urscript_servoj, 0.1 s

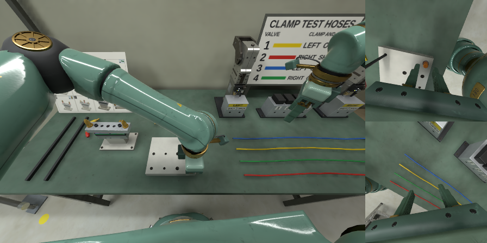R joints 110 80 -92 114 -126 122 -51, 401 -404 201, 0 -1 -100, 69 -72 0, 61. L joints 110 -3 -112 112 115 -77 38, 304 -53 74, 0 0 -100, -100 10 0, 33. Torso joints 320. Base. Camera 149 -7 501, 63 -6 -77, -9 -100 0
servoj([1.9194, 1.3883, -1.6106, 1.9973, -2.2004, 2.1245, -0.8814]) # right
rq_move(114) # right
servoj([1.9113, -0.0473, -1.9489, 1.9581, 2.0043, -1.3480, 0.6675]) # left
rq_move(179) # left
set_torso([0.320])
set_base([0.000, 0.000, 0.0000])

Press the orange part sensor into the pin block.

servoj([1.9190, 1.3878, -1.6106, 1.9965, -2.2002, 2.1241, -0.8814]) # right
servoj([1.8847, -0.0511, -1.9693, 1.9492, 1.9682, -1.3346, 0.6672]) # left
set_base([0.000, 0.000, 0.0003])
